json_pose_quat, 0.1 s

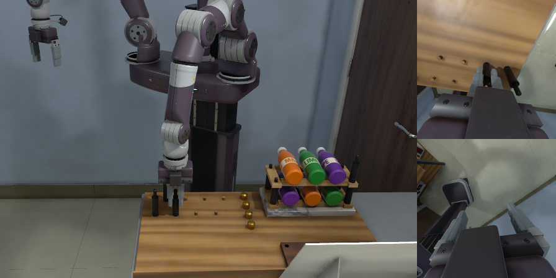R 214 -513 316, 0 0 -100, 0 -100 0, 94. L 429 178 60, -1 0 -100, 52 -85 0, 19. Base. Camera 1273 692 752, -80 -40 -44, -46 89 4
{"right": {"position": [0.214, -0.513, 0.316], "rotation": [0.001, -1.000, 0.000, 0.001], "gripper": 0.094}, "left": {"position": [0.429, 0.178, 0.060], "rotation": [0.002, -0.963, -0.270, 0.003], "gripper": 0.019}, "base": [0.000, 0.000, 0.000]}

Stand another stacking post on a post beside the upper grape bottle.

{"right": {"rotation": [0.000, -1.000, 0.000, 0.000]}, "left": {"position": [0.429, 0.178, 0.075], "gripper": 0.000}}
